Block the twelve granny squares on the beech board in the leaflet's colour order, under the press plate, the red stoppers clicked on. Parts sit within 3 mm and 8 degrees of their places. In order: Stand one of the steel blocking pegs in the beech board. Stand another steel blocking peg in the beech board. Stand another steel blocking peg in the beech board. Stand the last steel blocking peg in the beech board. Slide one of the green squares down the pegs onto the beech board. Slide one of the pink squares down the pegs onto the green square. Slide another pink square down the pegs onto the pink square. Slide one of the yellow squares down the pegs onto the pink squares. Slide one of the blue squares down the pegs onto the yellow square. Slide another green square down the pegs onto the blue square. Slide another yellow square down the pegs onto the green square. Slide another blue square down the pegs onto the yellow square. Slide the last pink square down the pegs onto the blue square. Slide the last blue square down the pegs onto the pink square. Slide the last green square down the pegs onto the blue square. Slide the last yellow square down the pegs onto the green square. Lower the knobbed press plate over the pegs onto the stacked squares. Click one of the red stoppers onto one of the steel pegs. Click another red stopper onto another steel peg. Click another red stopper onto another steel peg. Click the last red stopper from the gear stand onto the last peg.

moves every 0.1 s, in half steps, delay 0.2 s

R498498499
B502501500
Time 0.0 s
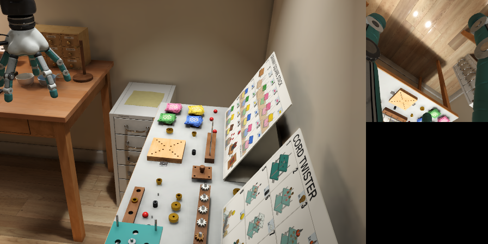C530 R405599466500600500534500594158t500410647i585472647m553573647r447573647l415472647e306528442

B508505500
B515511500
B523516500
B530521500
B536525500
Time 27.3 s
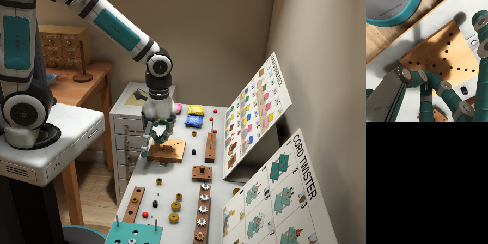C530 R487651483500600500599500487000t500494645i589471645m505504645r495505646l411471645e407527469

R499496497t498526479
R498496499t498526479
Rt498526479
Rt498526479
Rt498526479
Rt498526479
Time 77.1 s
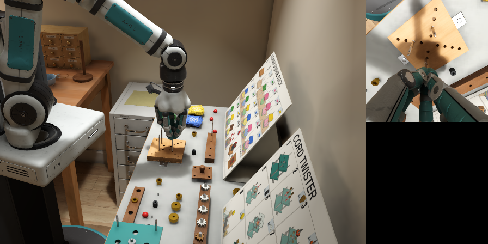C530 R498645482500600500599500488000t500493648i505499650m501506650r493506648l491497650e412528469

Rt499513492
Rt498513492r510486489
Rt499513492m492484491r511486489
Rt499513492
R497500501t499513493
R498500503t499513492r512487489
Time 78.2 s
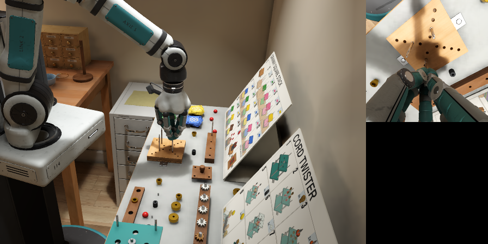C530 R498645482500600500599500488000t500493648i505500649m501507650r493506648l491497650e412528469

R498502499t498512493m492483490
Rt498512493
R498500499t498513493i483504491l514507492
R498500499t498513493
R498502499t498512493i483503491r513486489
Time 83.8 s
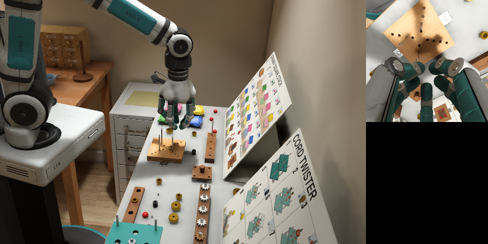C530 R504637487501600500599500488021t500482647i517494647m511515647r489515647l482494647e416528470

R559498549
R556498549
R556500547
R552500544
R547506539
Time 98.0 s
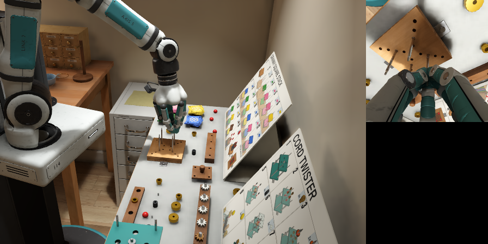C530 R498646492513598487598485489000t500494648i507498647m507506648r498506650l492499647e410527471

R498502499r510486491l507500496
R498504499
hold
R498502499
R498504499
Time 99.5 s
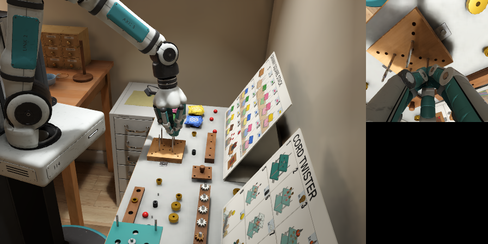C530 R498649492513598487598485489000t500493648i507497647m507505648r498506650l492498647e412528472

R498500499t500506497i495502497m495496497r505493496l504500498
Rt500501500i499500500m500499500r500499500l501500500
Rt500499500i501500500m500501500r499501500l499500500
Rm500501500
Rt500499499i501500499m500501499r498502498l499500499
Rr496505500l499499500
Rt500496499i505499499m502504499r494508498l496498499
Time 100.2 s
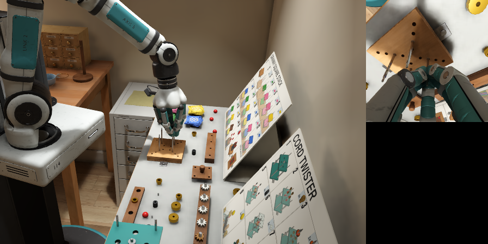C530 R498649492513598487598485489001t500491649i508496648m508506648r498507650l491498648e412528472

Rt500492499i507499500m503507500r492509495l493497500
Rt500494499m502505500r495505497
Ri503500500m500504500r497501499l497498500
Rr500499501l500499500
Rl501500500
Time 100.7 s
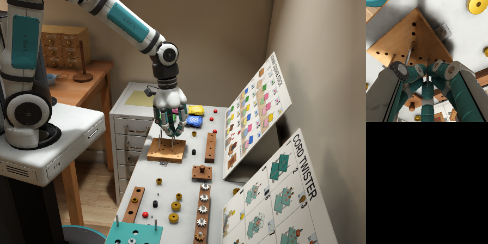C530 R498649492513598487598485489014t500485647i514495647m510511647r491514646l486496647e412528472

Rt500500499
R498494499
R498488499t500499500i501500500m500501500r499500500l499500500
R498482499
R498480499t500498501i502499500m501502500r498502500l498499500
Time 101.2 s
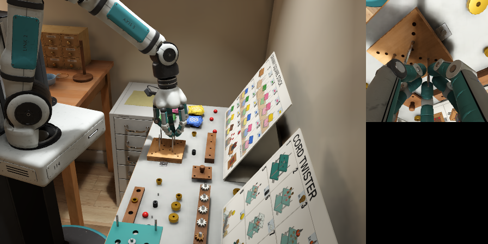C530 R498649492513598487598485489015t500485646i515495647m509512647r491513647l485495647e412528472

R499476497t500498500
R499472497t500497500i503499500m502502500r499502500l497499500
R501472498t500494500i505498500m503504500r497504500l495498500
R498478499t500493500i507498500m504506500r496505500l493498500
Rt500495500
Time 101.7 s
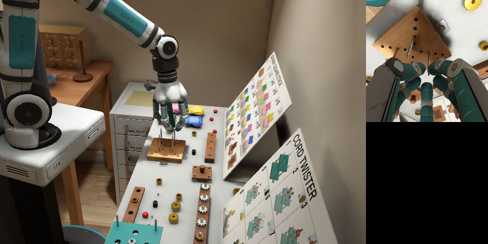C530 R498642492513598487598485489020t500482647i517494646m511514647r489515647l483494647e408527471

Rm502503500r498503500
hold
hold
hold
R499486502t500499500i501500500m501501500r499501500l499500500
R499476509502500501500t500495500i504499500m503504500r497504500l496499500
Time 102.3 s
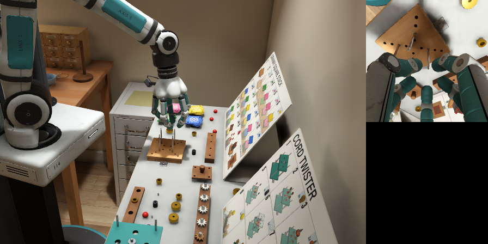C530 R498641492513598487598485489032t500476647i523492646m514520647r486519647l477493647e407527470

R494478525503500502500t500492500i507498500m505507500r495507500l493497500
R492488540504498505500t500489500i510497500m506509500r494509500l490496500
R489496552506498506500t500489500i511496500m507510500r493510500l489496500
R489500559507498507500t500489500i512496500m507510500r493510500l488496500
R487502563507498507500t500489500i512496500m507510500r493510500l488496500
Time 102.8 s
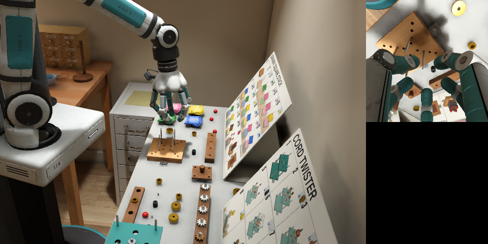C530 R497637499511599490599488489049t500467647i531490646m519526647r481526647l469490647e408527471

R487502567507498507500t500489500i512496500m507510500r493510500l488496500
R486500571509498508500t500488500i512496500m507510500r493510500l488496500
R486500571509496508500t500488500i512496500m508510500r493510500l488497500
R487500570509496508500
R490500569507498507500
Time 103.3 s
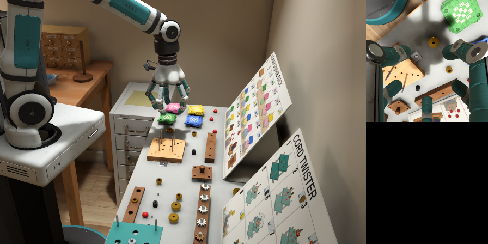C530 R494637518504600496599496491084t500449647i548485647m529541647r471540647l452484647e413528476

R490506565l498499500
R490514557r499501500
R492526540
R496536518
R497538505
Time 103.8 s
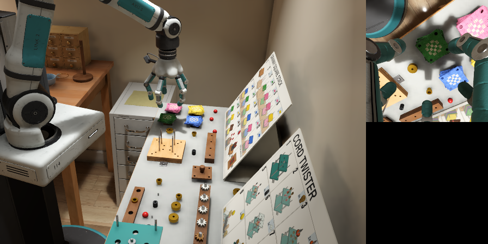C530 R491640535500600499600500492098t500443647i554482646m534546647r467546647l446483647e419530482

R498532499
R499518497
hold
R498498499
hold
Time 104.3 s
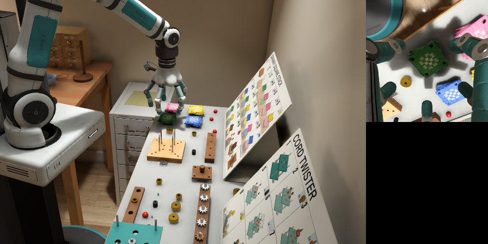C530 R491648537500600500600500492098t500443647i554482646m534546647r467546647l446482647e421531485

Rl499500500
Rt500495501i508497501m503504501r497504501l491497501
Rt500485502i525492500m509513502r491513502l475492500
Rt500474501i542486494m514520501r486520501l460487495
Rt500475500i545485487m514519500r486519500l457486487
Rt500482498i531490486m512516498r488516498l467489485
Rt500491498i516495489l482494489
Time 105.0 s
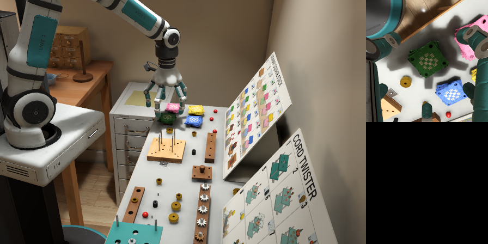C530 R491648537500600500600500492125t500429649i576475648m541557649r459557649l424475648e421531485

Ri510497492l490497492
Ri510497491l493498494
Rt500505500i508498493m499499500r501499500
R498500499t500510500m497495500r503496500
R498502499t500512500m495493500r505493500
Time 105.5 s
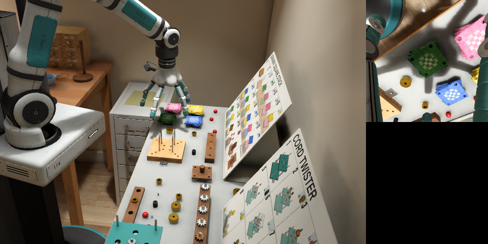C530 R491648537500600500600500492158t500410647i610464632m553573647r447573647l389464631e421531485

R500506500t500510500m494492500r506492500
R500506500t500507500m494492500r506491500
R499506502500498500500t500505500m494492500r506492500
R499508502t500504499m494492499r506492499
R500508500t500504499m494492499r506492499
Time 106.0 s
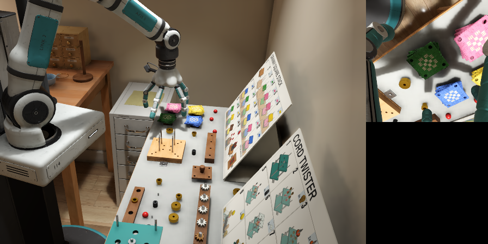C530 R491649537500600500600500492136t500426647i611464631m545562647r455562647l387463629e422532485

R498508499t500505500m494492500r506491500
R498508499t500507500m493491500r506491500
R497508501502498501500t500508500m493491500r507491500
R498508499t500508500m493490500r507490500
R498508499t500508500m493491500r507490500
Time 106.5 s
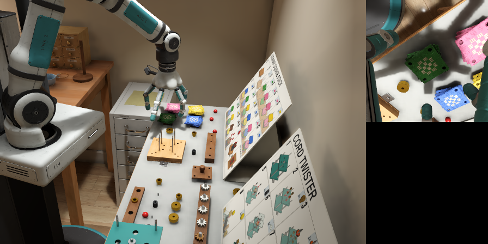C530 R491652538500600500600500493110t500434647i611464631m536550647r464550647l387463629e424532486

R498506499t500507500m493490500r507490500
R498506499t500507500m493491500r506492500
R500504500501498498500t500508500m497496500r503496500
R500502500t500510500m497496500r503497500
R497500501t500511500m499498500
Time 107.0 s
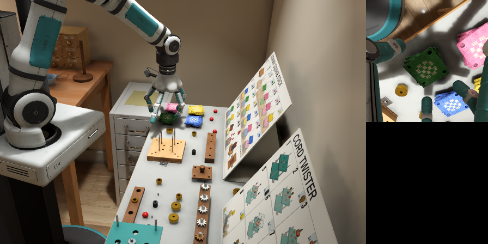C530 R491654538500600501600500494081t500445646i611464631m527537647r473537647l387463629e425533487

Rt500502499i501499499m498496499r503497499l501500501
Rt500501500m500499500r500499500l500499500
Rt500502500l500499500
Rt500502500m499500500r500499500l500501500
R499500497500494500500t500500501i501500499m500501500r500501500l500501500
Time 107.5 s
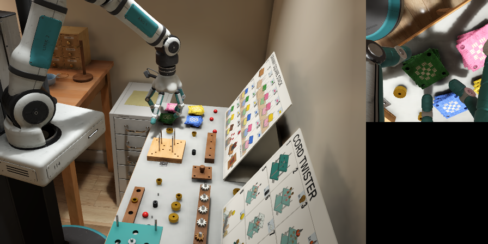C530 R491655538500600501600500494070t500453646i612464630m525533646r476534646l387463629e425533487

R500502500500486500500t500502500
R499504502500480500500t500503500m499498500r501498500l501500500
R497504501498476499500t500501500m501500500r499500500l500499500
R497504501498474499500t500501500i502499498
R497506501500474500500m501501500r499501500
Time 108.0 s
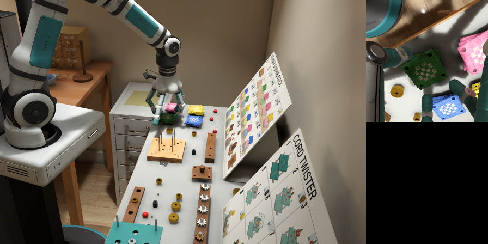C530 R491656538500600501600500504069t500456647i611464631m525534646r475534646l388464629e425533488

R497504501500478500500r500501500
R498504499500484500500i501500499
R498506499
R498508499
R498508499
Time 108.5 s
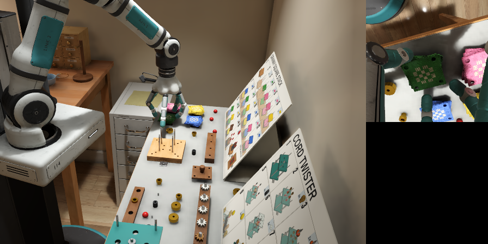C530 R491657539500600500597500525069t500457647i613463629m525534646r475534646l387463629e426534489

R498506499
R498504499
R498502499
hold
hold
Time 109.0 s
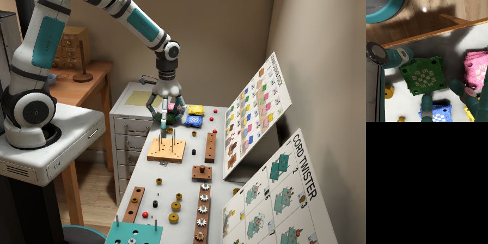C530 R491659539500600500597500525069t500457647i613463629m525534646r475534646l387463629e427534489

Rt500502500m499499500r501499500
Rt500505500m497497500r503496500
hold
Rt500505500m497497500r503496500
Rt500505500m497496500r503496500
Rt500505500r503496500
Rt500499500m497496500r499500500
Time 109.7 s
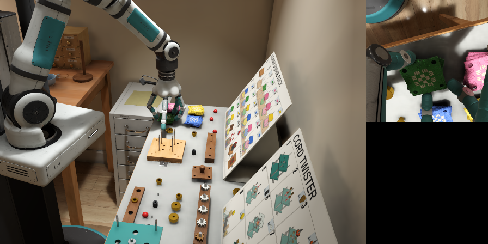C530 R491660539500600500597500525059t500463647i613463629m522531646r478530646l387463629e427534489

Rt500503499i499500501m499498499r501498499l500501500
Rt500507497i495501504m497496498r503495498l503502503
Ri494502505r504495498l506503506
Rt500508498i494502505r505495498l506502505
Rt500506498i494502505r505494498l506502505
Ri494502505r504494498l506502505
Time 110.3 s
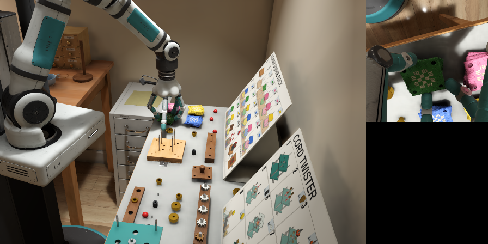C530 R491660539500600500597500525055t500465646i608465633m521529646r478530646l391465633e427534489

Ri494502505m497497499l506502505
R498496499i494502504l506502504
R498492499i494502504l504501503
R498488499
R498486499i494502503l503501502
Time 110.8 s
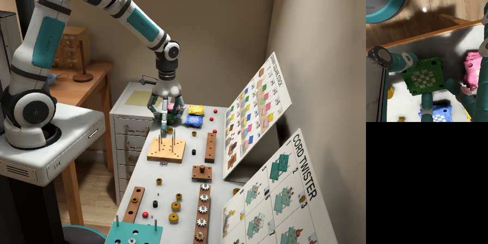C530 R491659539500600500597500525055t500465646i599468640m521529646r479530646l400468640e427534489

R499482497l501500500
R499478497
R498478499i495502502l501500500
R498480499l504501502
R498484499l505502503
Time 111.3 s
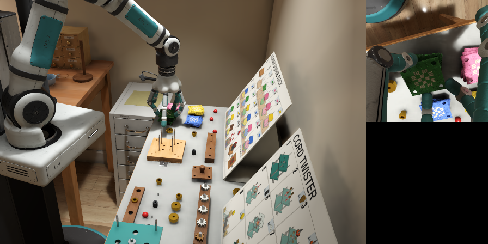C530 R491655539500600500597500525055t500465646i592470643m521529646r479530646l402468641e425533487

R498488499l505502503
R498492499
hold
hold
hold
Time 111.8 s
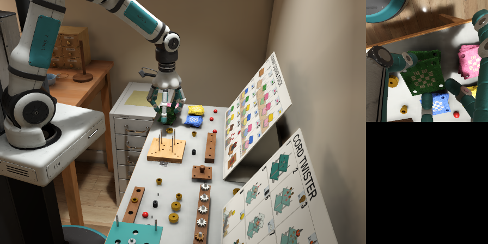C530 R491652539500600500597500525055t500465646i590471645m521529646r479530646l407470644e423532487

R501488498
R501474498
R499460497
R499454494
R501454479
R500460462
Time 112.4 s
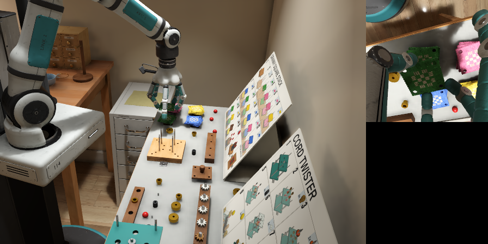C530 R491646538500600500597500525055t500465646i590471645m521529646r479530646l408470644e421531484

R499474445
R499490433500502500500
R500496425
R501496423m496498499r504493497l502500500
R501496423
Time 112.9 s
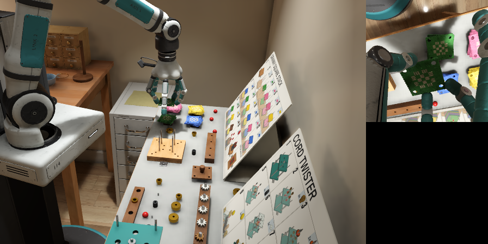C530 R491639527500600501597500525055t500465646i590471645m521529646r479530646l408470644e415529478

R502498426500502500500
R502498428m497498499r504493498l501501501
R503498431
R502496436
R499496438497502501500
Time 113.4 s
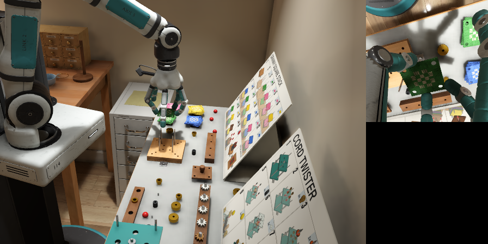C530 R492639505500600501597500523055t500465646i589471645m520529646r478529646l410471645e409527471

R498496442
R498498450
R499506464m498497499r505494497
R499512478
R500512488
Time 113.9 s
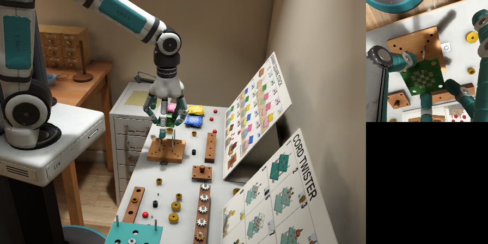C530 R492638491500600501597500523055t500465646i589471645m520529646r478529646l410471645e406527469

R500510496
R498508499
R498506499
hold
R498502499
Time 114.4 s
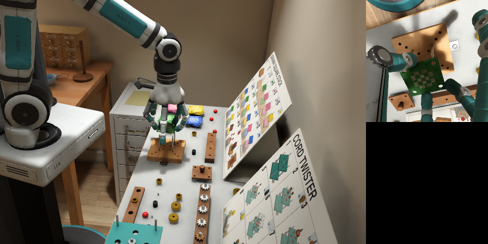C530 R493642489500600500597500523055t500465646i589471645m520529646r478529646l410471645e407527469

hold
hold
hold
R498500499
R500502500501498498500
R498502499
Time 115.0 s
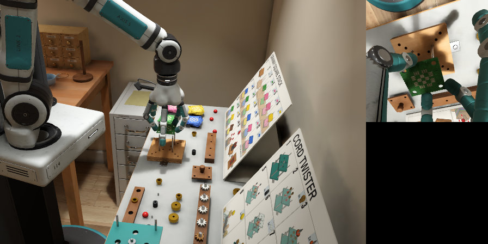C530 R493642489500600500597500523055t500465646i589471645m520529646r478529646l410471645e408527469

R498502499
R498502499
R498502499
R498502499
R498502499
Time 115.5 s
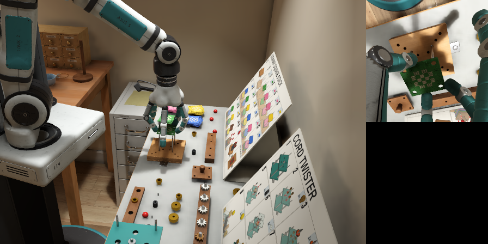C530 R493643489500600500597499524055t500465646i589471645m520529646r478529646l410471645e408527469

R498502499
R498502499m499497499r505493498
R499502497
R499502497
R498502499
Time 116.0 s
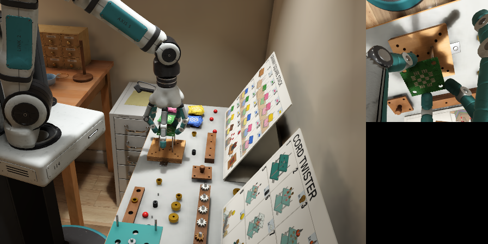C530 R493644489501600500597499524055t500465646i589471645m521529646r479529646l410471645e408527469

R498504499
R498504499
R498504499
R498504499
R498504499
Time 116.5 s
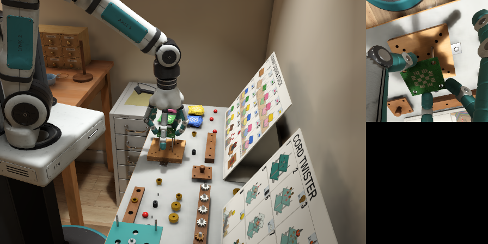C530 R493646489500600500597499524055t500465646i589471645m521528646r479529646l410471645e409527469

R498504499m497499499
R498504499
R498504499
hold
R498498499
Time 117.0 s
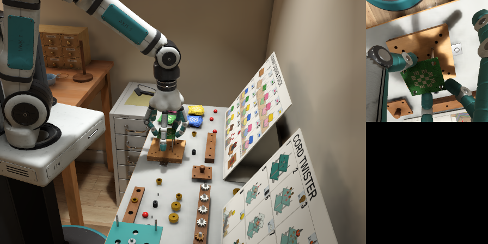C530 R493647489501600501597499524055t500465646i589471645m520529645r479529646l410471645e410527470

hold
hold
hold
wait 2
R498498499
R500496500500502500500
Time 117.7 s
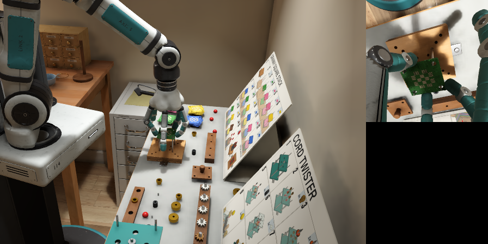C530 R493647489501600501597499524055t500465646i589471645m520529645r479529646l410471645e410527470

R500496500500504500500
R500498500500504500500
R499498497500504500500
R499498497
R498500499
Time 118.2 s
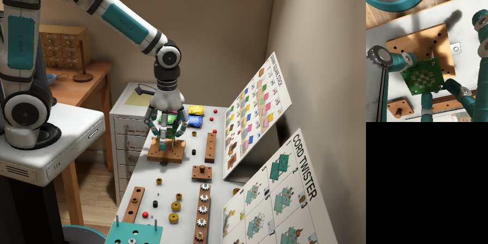C530 R493647489500600500598499521055t500465646i589471645m520529646r479529646l410471645e410527470

R498500499
R497500498
R497500498
R498502499
R498502499m499499500r505492497
R498502499
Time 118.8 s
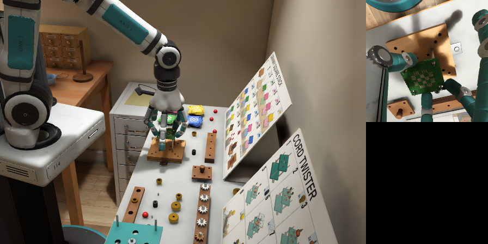C530 R493647489500600500598499520055t500465646i589471645m520529646r479529646l410471645e410527470

R498502499
R499502497
R499502497
R498502499
R497504501
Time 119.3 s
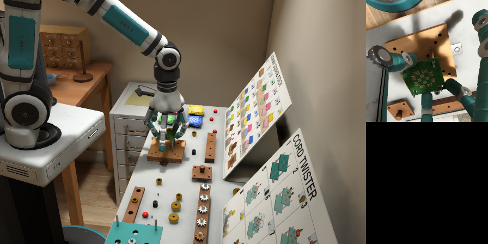C530 R493648489500600500598500520055t500465646i589471645m521529646r479529646l410471645e411527470

R497506501
R498506499
R499504497
hold
hold
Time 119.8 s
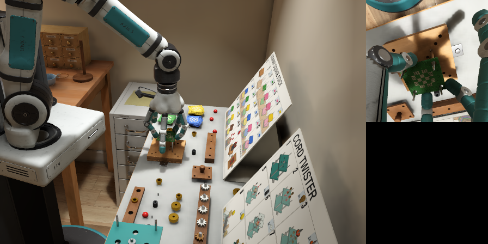C530 R493650489500600500598500520055t500465646i589471645m521529646r479529646l410471645e412528470

hold
R498500499
R498502499
R498504499
R498506499
R498506499
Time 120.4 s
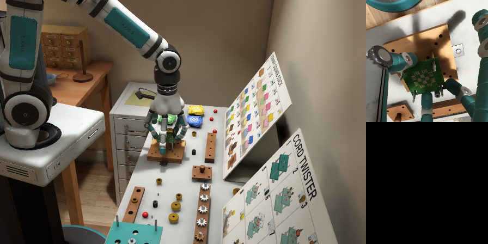C530 R493650489500600500598500520055t500465646i589471645m521529646r479529646l410471645e413528470

R498508499
R498508499
R498510499
R498510499
R497510498
